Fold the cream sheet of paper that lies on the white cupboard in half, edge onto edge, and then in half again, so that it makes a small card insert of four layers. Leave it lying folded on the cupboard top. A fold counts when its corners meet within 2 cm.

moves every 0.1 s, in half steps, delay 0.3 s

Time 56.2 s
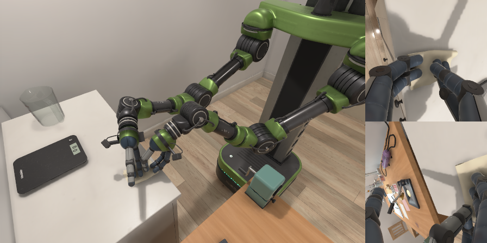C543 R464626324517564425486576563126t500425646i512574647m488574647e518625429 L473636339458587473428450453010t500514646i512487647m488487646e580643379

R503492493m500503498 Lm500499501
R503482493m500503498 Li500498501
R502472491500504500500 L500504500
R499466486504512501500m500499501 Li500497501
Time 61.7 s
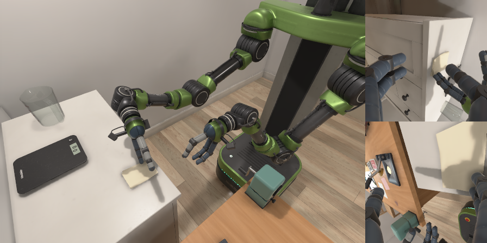C543 R471625337531574441465567566126t500425646i512574647m488574646e515621430 L508628345434562457448421466059t500539646i512462647m488463647e611671387

hold
R505504497
R507496495i500501499m500502500
R507482495
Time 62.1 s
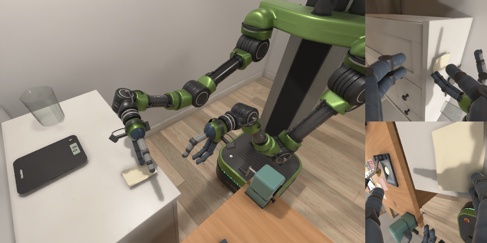C543 R471628337531574441465567566126t500425646i512573647m488573647e515622431 L509628345434562457448421466059t500539646i512462647m488463647e611671387

R507468495i500502499
R504456498i500501500
R503452500m500499500
R503452500
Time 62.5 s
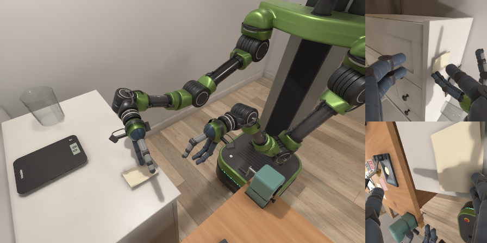C543 R472627336531575441465567566126t500425646i512574646m488575647e515622430 L508628345434562457448421466059t500539646i512462647m488463647e611671387

R503456500
R504468501
hold
R503492503
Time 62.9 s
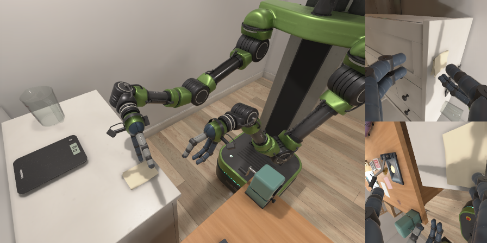C543 R472619336531574441466567566126t500425646i512575646m488574647e514619429 L508628345434562457448421466059t500539646i512462647m488463647e611671387

R502496501
hold
hold
R499478530
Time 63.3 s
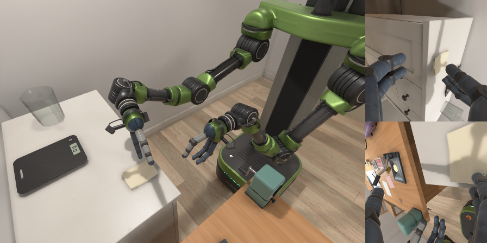C543 R472616336531574441465567566126t500425646i512575647m488574647e514617429 L508628345434562457448421466059t500539646i512462647m488463647e611671387

R495456557
R490438582
R488434588
R489432589
R492436583
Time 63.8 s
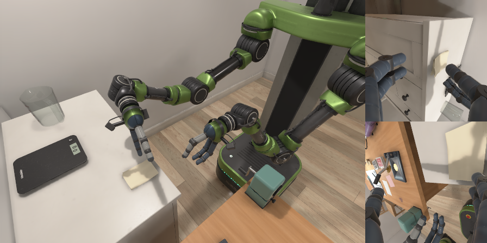C543 R471614340531574441465567566126t500425646i512574647m488574647e513618431 L508628345434562457448421466059t500539646i512462647m488463647e611671387

R495452560
hold
hold
hold
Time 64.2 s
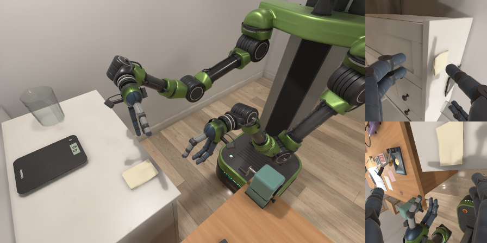C543 R469603354531574440466567566126t500425646i512574647m488574647e509619437 L508628345434562457448421466059t500539646i512462647m488463647e611671387

hold
hold
hold
hold
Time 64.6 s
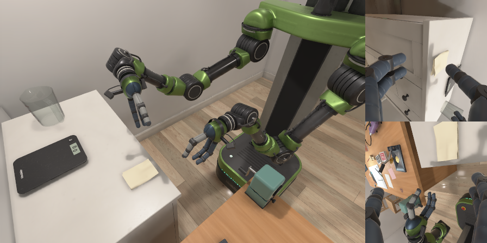C543 R469600358531574441466567566126t500425646i512574647m488574647e508618438 L508628345434562457448421466059t500539646i512462647m488463647e611671387

R502498501
hold
hold
hold
